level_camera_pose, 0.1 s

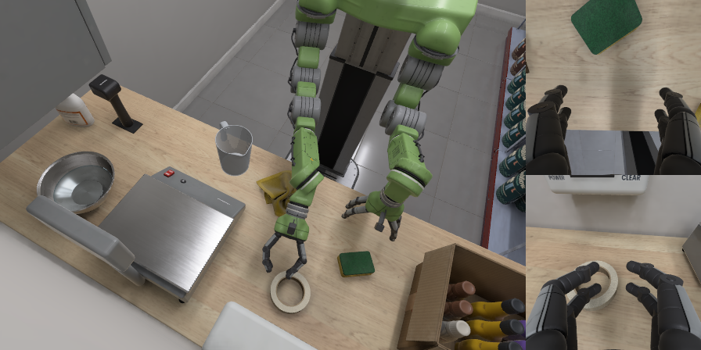R 89 825 222, -26 50 -82, -95 0 31, 38, tips 18 -27 146, 18 27 147, -18 27 147, -18 -27 147. L 366 826 368, 0 100 0, -89 0 46, 126, tips 18 74 147, 18 -74 147, -18 -74 147, -18 74 147. Camera 909, 4 84 53, 100 -5 0
R522706306474550418405500531038t500500500i500500500m500500500r500500500 L592707342500600500411500546126t500500500i500500500m500500500r500500500

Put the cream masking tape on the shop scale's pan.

R520712301474550418405500530038
